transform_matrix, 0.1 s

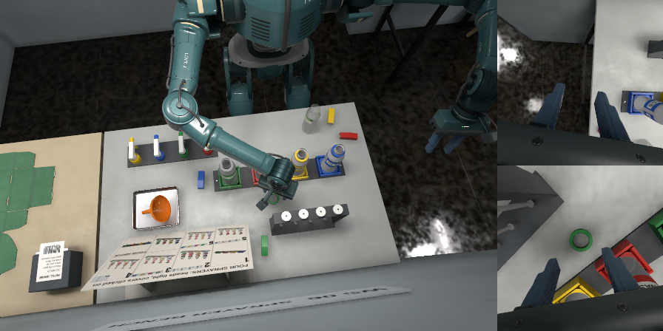R 519 -63 93, 0 0 -100, -49 -87 0, 56. L 496 384 274, 30 -5 -95, -17 -99 0, 40. Base. Camera 749 -167 1021, -34 3 -94, 13 99 -1
right matrix: 0.869 -0.494 -0.003 0.519 -0.494 -0.869 -0.002 -0.063 -0.002 0.003 -1.000 0.093; gripper: 0.056
left matrix: 0.938 -0.171 0.301 0.496 -0.163 -0.985 -0.053 0.384 0.306 0.000 -0.952 0.274; gripper: 0.040
base: 0.000 0.000 0.000

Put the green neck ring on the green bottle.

right matrix: 0.869 -0.495 -0.001 0.518 -0.495 -0.869 -0.001 -0.063 0.000 0.001 -1.000 0.081
